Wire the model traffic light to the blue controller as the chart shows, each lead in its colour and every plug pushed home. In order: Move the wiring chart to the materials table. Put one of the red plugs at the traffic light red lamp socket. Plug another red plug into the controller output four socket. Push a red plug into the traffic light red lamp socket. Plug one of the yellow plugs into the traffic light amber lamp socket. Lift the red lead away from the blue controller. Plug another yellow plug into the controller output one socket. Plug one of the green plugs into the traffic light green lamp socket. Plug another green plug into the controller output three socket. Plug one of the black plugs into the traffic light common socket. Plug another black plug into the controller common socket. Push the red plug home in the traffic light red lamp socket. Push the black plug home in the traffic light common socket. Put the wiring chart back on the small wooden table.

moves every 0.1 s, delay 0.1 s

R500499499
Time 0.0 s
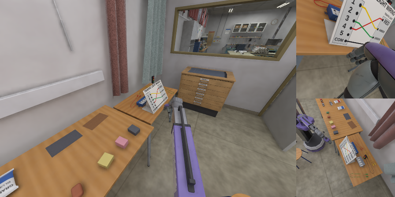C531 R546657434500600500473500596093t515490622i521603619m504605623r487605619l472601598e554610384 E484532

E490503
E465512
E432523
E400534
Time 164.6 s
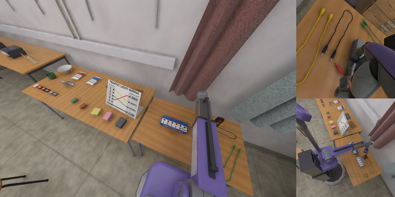C549 R618698372477597508573522435008t517529604i518567605m507536587r492532578l482532570e597638359 E523549

R505514494484510506500
R505515493484510506500
R506519492484510506500
R507523490485510505500
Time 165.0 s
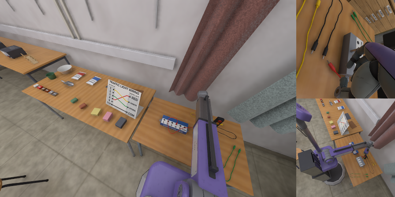C549 R620704369470595491561513422008t517529604i518567605m507536587r492532578l482532570e605645369 E523549

R507529487486509505500
R507533483488507505500
R507536481491505503500
R506535481495503502500
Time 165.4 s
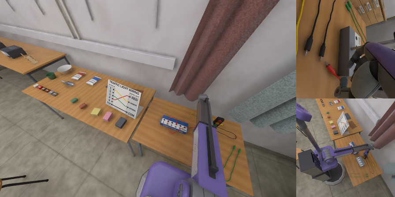C549 R622715364462590479552502414008t517529604i518567605m507536587r492532578l482532570e613659374 E523549

R505530485
R504523490500500500500
R502513495
hold
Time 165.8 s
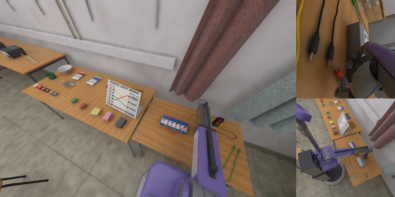C549 R624726359460589477550500413008t517529604i518567605m507536587r492532578l482532570e616671371 E523549

hold
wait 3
R499499499
hold
hold
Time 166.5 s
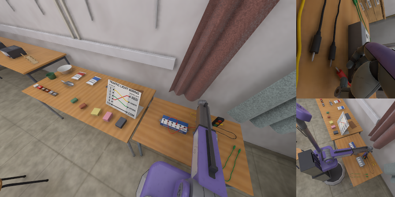C549 R624727359461589477550500414008t517529604i518567605m507536587r492532578l482532570e616672371 E523549

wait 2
R500501499
R500503499
R500505499
R500504499
R500504499
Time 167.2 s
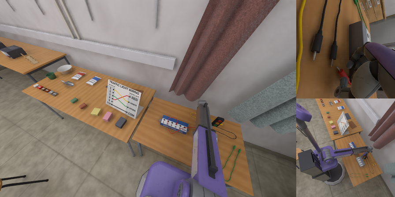C549 R624728358461589477550500414008t517529604i518567605m507536587r492532578l482532570e616673371 E523549

R500503499
R500502499
R500501499
hold
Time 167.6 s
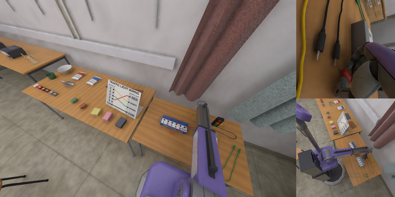C549 R623730358461589477550500414008t517529604i518567605m507536587r492532578l482532570e616675371 E523549

R500500499
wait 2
Rt500503500i500497500
Rt500505500i501495499
hold
Ri501495499
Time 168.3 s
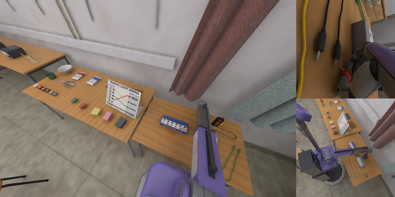C549 R623730358461589477550500414003t517532604i518564605m507536587r492532578l482532570e616675371 E523549

Rt500502500i500496500
Ri500496500
Rt500502500i500496499
Rt500500499i500499499
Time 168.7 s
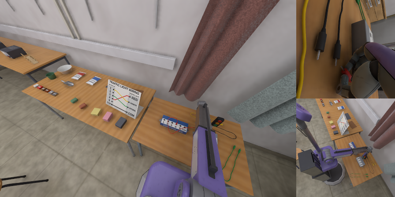C549 R623730358461589477550500414000t517534604i519559604m507536587r492532578l482532570e616675371 E523549

Rt501502498i501497498m500499497r500499496l501499497
Rt500501498i500498499m500498496l501499496
Rt500502499m500498496r500499496
Ri500497499m500498496r500499496l501500497
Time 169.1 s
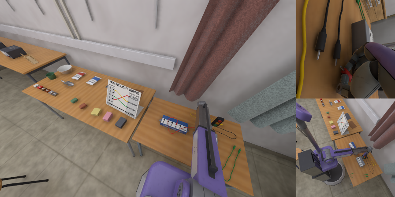C549 R623730358461589477550500414000t518534603i519559604m507535584r492531575l482531567e616675371 E523549

Rm500499496r500499496l501500497
Rr500499496
hold
hold
R499498501
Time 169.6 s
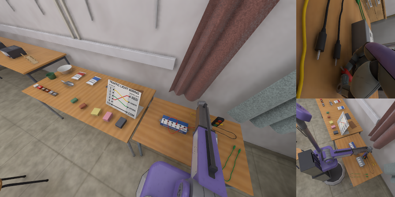C549 R623730358461589477550500414000t518535604i519558604m507534580r492530571l483531564e616675371 E523549

R498497504
R495497509
R493498514
R492498519
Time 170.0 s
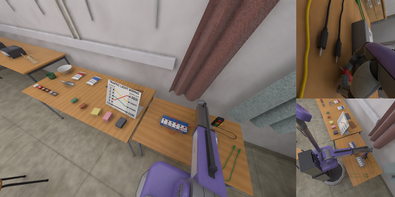C549 R622730361461589477550500414000t518535604i519558604m507534580r492530571l483531563e615675373 E523549

R493499521
R496499521
R498500518501500500500
R500501513
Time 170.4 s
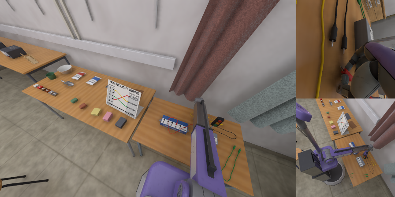C549 R620729369461589476550499414000t518535604i519558604m507534580r492530571l483531563e613675380 E523549

R501501508
R501500504
hold
hold
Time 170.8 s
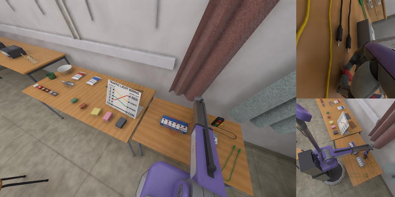C549 R620730372461589477550500414000t518535604i519558604m507534580r492530571l483531563e613675384 E523549

hold
Ri500499499m500500499
R501499499t499500500i500501500m500500501r500500501
Rt500499500m500500501r500499500
Rm500500501r500500499
Rt501498500i500501500r500500499
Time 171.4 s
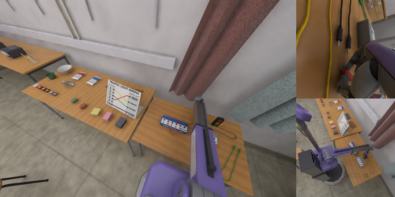C549 R620730372461589477550500414000t517534604i519560604m507534580r492530572l483531563e614675384 E523549

Rm500500499
Rt500494500i499505501m500500499
Rt500494501i499507501m500501503r500501503l500500502
Rt500496500l499501505
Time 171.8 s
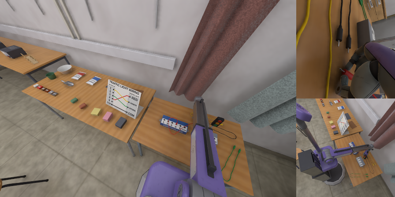C549 R620730372461589477550500414001t518532604i519561604m507534580r492530572l483531563e614675384 E523549

Rr499501503l499501506
Rm499501503r499501503l500501505
Rt500501500m499501503r499501503l500501502
R499496497500500499500l500501502
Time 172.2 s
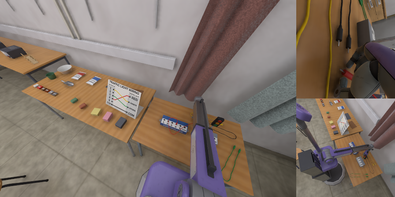C549 R620730372461589477550500414008t518528604i518567605m506535584r491531576l482532569e614675384 E523549

R498492494501500498500m500501502r500500501
R498491493503499494500
R497494493506499488500l501500501
R497497495509499484500
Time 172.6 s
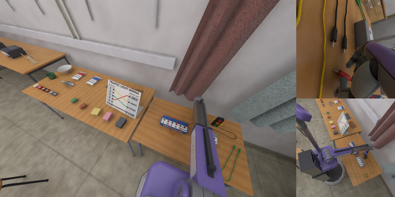C549 R620728371466592479551499414008t518528604i518567605m506536586r491531578l481533570e612673382 E523549

R498498498510500483500
R499498500511500483500
R499498502511500484500
R499496502511499484500
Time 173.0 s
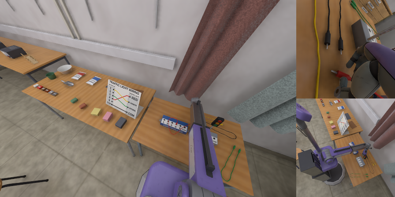C549 R620728371487599492551499414008t518529604i518567605m506536586r491531578l482532570e602670375 E523549

R500495502511500483500
R499496501511500483500
R498499499510500483500
R498501497510500483500
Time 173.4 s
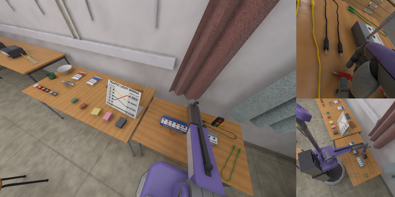C549 R621727372510599506551500414008t518529604i518567605m506536586r491531578l482532570e592668370 E523549

R497503497510500483500
R498502497509500485500
R498502498508500488500
R499501498505500492500
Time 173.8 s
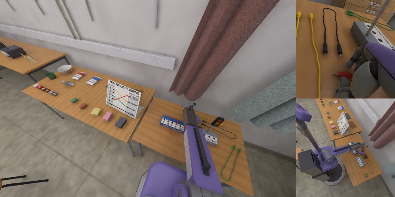C549 R620728372530594518551500414008t518529604i518567605m506536586r491531578l482532570e583672363 E523549

hold
hold
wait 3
R500500499
hold
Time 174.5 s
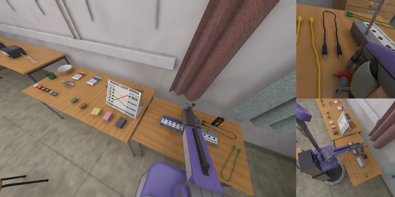C549 R620728372535591521551500414008t518529604i518567605m506536586r491531578l482532570e580674361 E523549

hold
hold
hold
hold
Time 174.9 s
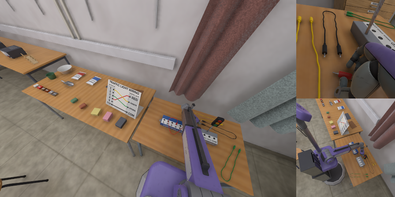C549 R620728372535591521551500414008t518529604i518567605m506536586r491531578l482532570e580674361 E523549

hold
R501500498500497500500
R501501498500492500500
R500501497500488501500
R500502497500486501500
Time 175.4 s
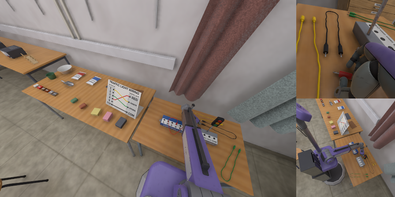C549 R620729372533592523557500418008t518529604i518567605m506536586r491531578l482532570e580674360 E523549

R500502497500489501500
R500503498500494500500
R500503499
hold
